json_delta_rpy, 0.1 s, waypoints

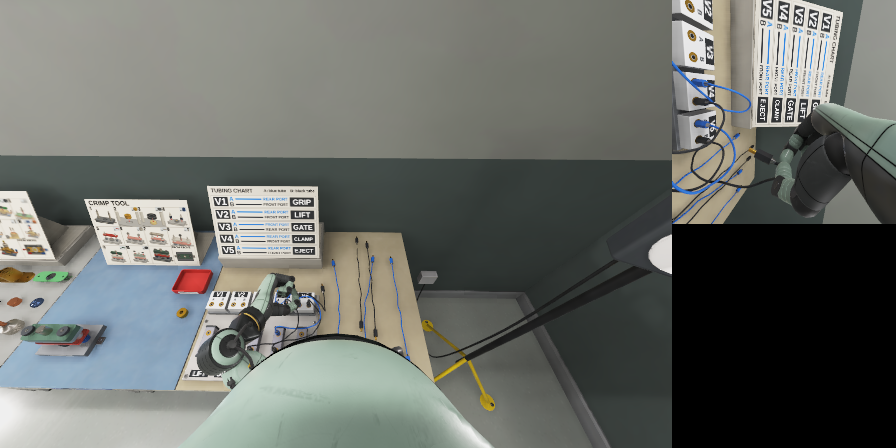R 402 113 255, 33 -74 -58, 92 39 4, 0, tips 23 46 129, 25 61 132, 8 54 76, -13 52 68. Base. Head 0 49. Camera 108 0 903, 66 0 -75, 0 -100 0

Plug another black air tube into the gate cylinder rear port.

{"arm": {"position": {"x": -13.7, "y": 0.6, "z": -18.3}, "rotation": {"roll": 1.5, "pitch": 0.7, "yaw": -0.6}, "thumb": {"thumb_x": 2.9, "thumb_y": 23.2, "thumb_z": -15.5}, "index": {"index_x": 4.9, "index_y": -22.4, "index_z": -18.3}, "middle": {"middle_x": 0.0, "middle_y": 0.0, "middle_z": 0.1}, "ring": {"ring_x": 0.0, "ring_y": -0.4, "ring_z": -0.5}}, "base": {"forward": -0.1, "left": 0.0, "turn_left": 0.0}}
